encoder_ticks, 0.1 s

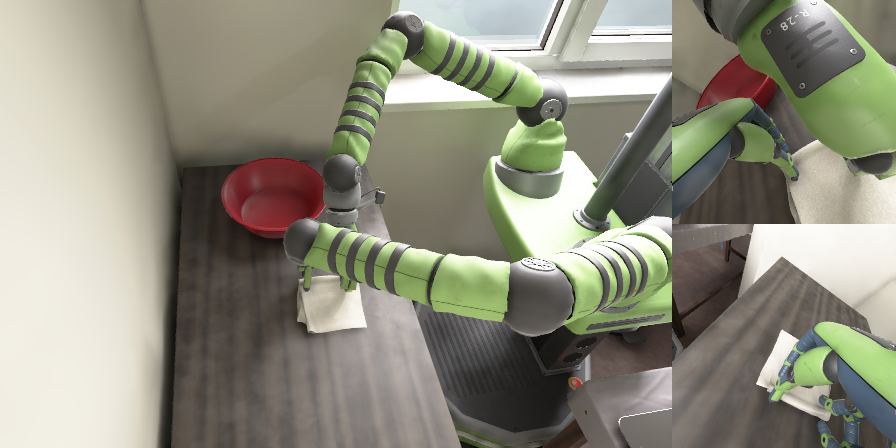R joints 9 62 43 93 -44 37 -38, 603 63 833, 0 -8 -100, 4 100 -8, 8, tips 16 23 147, 15 60 144, 6 34 80. L joints 17 65 46 76 -36 53 -63, 691 52 833, 0 8 -100, 4 100 8, 8, tips 16 -23 147, 15 -60 144, 6 -33 78. Torso joints 432. Camera 802 678 1703, -18 -66 -73, -98 18 7
2150,2749,2534,3103,1546,2469,1615,8,16,23,147,15,60,144,6,34,80,2245,2790,2566,2916,1637,2651,1335,8,16,-23,147,15,-60,144,6,-33,78,432

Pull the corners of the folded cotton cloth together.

2150,2749,2534,3103,1545,2469,1615,9,15,22,147,15,60,144,6,34,80,2244,2784,2569,2917,1640,2655,1337,9,15,-23,146,15,-59,144,6,-33,80,432
